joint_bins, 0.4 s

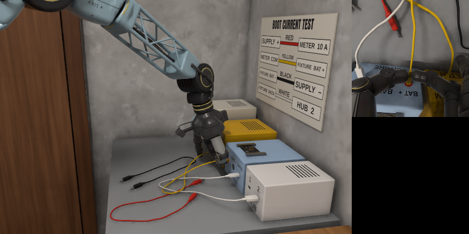R joints -3 56 6 69 -18 41 -56, 971 61 853, 27 -9 -96, 29 96 -1, 4, tips 0 -15 158, 30 95 176, 0 12 162, -30 95 177. Torso joints 465. Camera 390 -631 1261, 50 82 -28, 85 -52 0

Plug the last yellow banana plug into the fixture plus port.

127 113 129 140 129 131 130 22 128 124 128 128 128 128 128 132 128 128 128 128 128
